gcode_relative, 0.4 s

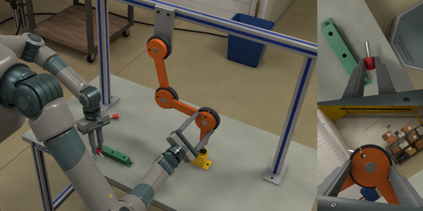R 620 -541 226, 97 -16 20, 1 -74 -67, 83. L 415 -163 54, -6 -13 -99, -92 38 1, 21. Camera -594 -971 1299, 70 37 -61, 49 -87 4

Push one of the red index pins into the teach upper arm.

T1 G91 G1 X-0.3 Y0.5 Z-0.6 A0.6 B0.0 C0.2 S68.1
T2 G91 G1 X6.8 Y-4.2 Z20.7 A-0.1 B1.4 C5.0 S0.2
